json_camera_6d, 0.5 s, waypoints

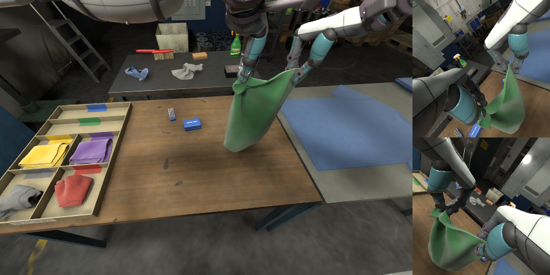R 255 -185 449, -8 59 80, -41 -75 52, 0, tips 24 46 154, 32 65 156, 7 61 153. L 112 -176 438, 0 64 77, -34 73 -60, 0, tips 20 -49 152, 31 -67 154, 6 -67 154. Base. Head -6 50. Camera 1416, 0 -64 -77
{"right": {"position": [0.255, -0.185, 0.449], "rotation": [-0.910, 0.285, -0.300, -0.406, -0.753, 0.518], "gripper": 0.000, "thumb": [0.024, 0.046, 0.154], "index": [0.032, 0.065, 0.156], "middle": [0.007, 0.061, 0.153]}, "left": {"position": [0.112, -0.176, 0.438], "rotation": [0.942, 0.259, -0.213, -0.336, 0.727, -0.599], "gripper": 0.000, "thumb": [0.020, -0.049, 0.152], "index": [0.031, -0.067, 0.154], "middle": [0.006, -0.067, 0.154]}, "base": [0.000, 0.000, 0.000], "head": [-0.099, 0.881]}

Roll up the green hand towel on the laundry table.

{"right": {"position": [0.258, -0.187, 0.385], "rotation": [-0.866, 0.386, -0.319, -0.501, -0.669, 0.550], "gripper": 0.000, "thumb": [0.025, 0.078, 0.141], "index": [0.028, 0.043, 0.146], "middle": [0.007, 0.054, 0.150]}, "left": {"position": [0.113, -0.174, 0.375], "rotation": [0.942, 0.261, -0.213, -0.337, 0.725, -0.601], "gripper": 0.000, "thumb": [0.024, -0.074, 0.142], "index": [0.029, -0.050, 0.147], "middle": [0.006, -0.059, 0.150]}, "base": [0.000, 0.000, 0.000], "head": [-0.099, 0.880]}
